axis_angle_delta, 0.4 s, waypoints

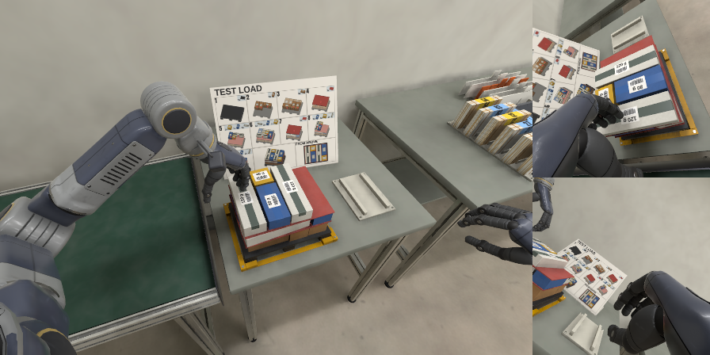R 424 -360 205, 56 44 -70, 55 43 71, 21, tips 15 28 124, 21 65 126, 4 64 125, -13 65 122, -27 67 110. L 467 147 206, -15 17 -97, -70 68 23, 76, tips 15 -1 125, 21 -92 126, 4 -93 125, -13 -93 122, -27 -91 108. Base. Camera 113 9 641, 68 9 -73, 12 -99 0

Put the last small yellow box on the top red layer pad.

right position: 0.0 0.0 0.0; rotation: -0.70 0.34 -0.63 0.1; thumb: 0.0 0.0 0.0; index: 0.0 0.1 -0.1; middle: 0.0 0.0 0.0; ring: 0.0 0.0 0.0; little: 0.0 0.0 0.0
left position: -4.4 8.6 -0.5; rotation: -0.12 -0.23 0.97 14.1; gripper: 7.7; thumb: 0.0 0.0 0.0; index: 0.0 0.0 0.0; middle: 0.0 0.0 0.1; ring: 0.0 0.0 0.0; little: 0.0 -0.2 -0.1
base: 0.0 0.0 0.0
